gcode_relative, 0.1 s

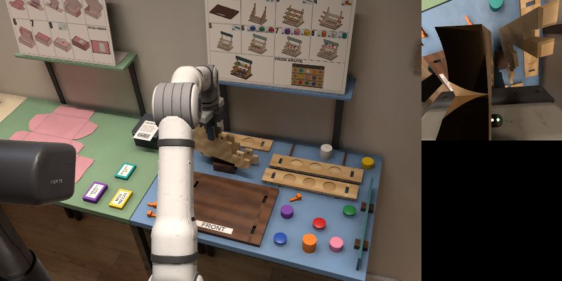R 678 -96 156, 0 0 -100, 83 -56 0, 9. Base. Camera -417 -141 1090, 75 4 -66, -4 -99 -11

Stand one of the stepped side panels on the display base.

G91 G1 X-7.6 Y6.0 Z3.2 A0.0 B-0.1 C-5.9 S0.3
